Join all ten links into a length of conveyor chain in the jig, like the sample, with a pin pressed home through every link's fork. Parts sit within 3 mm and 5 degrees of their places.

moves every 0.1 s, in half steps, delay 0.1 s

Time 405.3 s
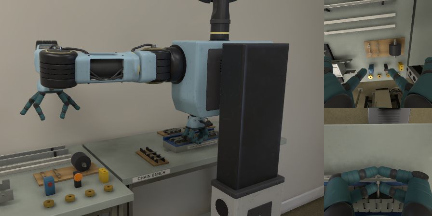C513 R538619576502600498415500447000t519493608i519507608m481509609r481492609e607553605 L403570515500600500590500543112t519592615i519408615m481468631r481531632e435523446

R496500507
R496500507
R496500507
R498500508
R498500508
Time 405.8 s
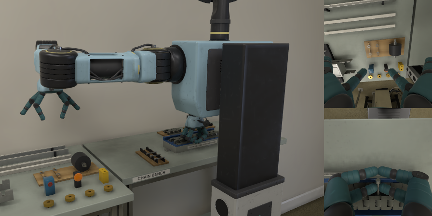C513 R536619577502600498415500447000t519493608i519507608m481509609r481492609e606552606 L403570515500600500590500543112t519592615i519408615m481468631r481531632e435523446

hold
hold
hold
hold
hold
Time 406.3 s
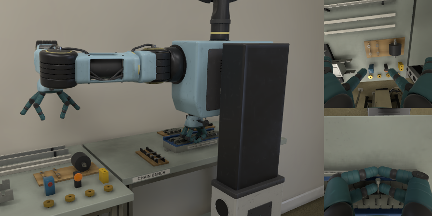C513 R536619579502600498415500447000t519493608i519507608m481509609r481492609e606552606 L403570515500600500590500543112t519592615i519408615m481468631r481531632e435523446

hold
Rt500500501m500498499r500502499
Rt500497501i500503501m500501500r500499500
Rt500494501i500506501m500504500r500496500
Rt500493501i500507501m500505500r500495500
Rm500505500r500495500
Rm500505500r500495500
